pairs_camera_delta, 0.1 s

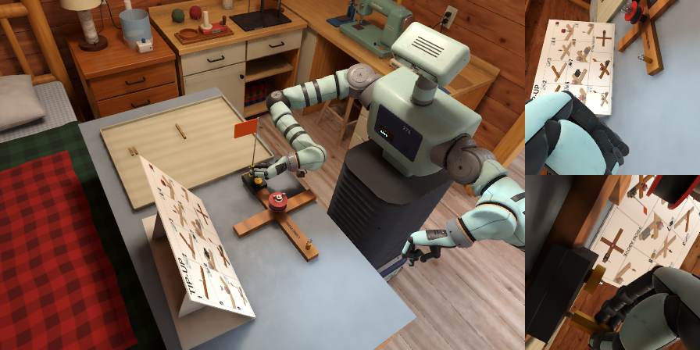R -31 -21 1152, -87 -15 48, -48 54 -69, 8, tips 13 25 105, 19 44 105, 5 46 105. L 350 206 810, -17 87 47, 95 27 -17, 0, tips 18 -37 68, 15 -40 105, 5 -37 63. Base. Camera 913, 7 -67 -74

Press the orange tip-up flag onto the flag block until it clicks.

R: position x=+0 y=+3 z=+4 grip=-8 thumb thumb_x=+2 thumb_y=+18 thumb_z=-6 index index_x=-2 index_y=-10 index_z=-5 middle middle_x=+0 middle_y=-6 middle_z=-3 | L: position x=+0 y=+0 z=+0 thumb thumb_x=+0 thumb_y=+0 thumb_z=+0 index index_x=-1 index_y=+0 index_z=+0 middle middle_x=+0 middle_y=+0 middle_z=+0 | base forward=+0 left=+0 turn_left=+0.0
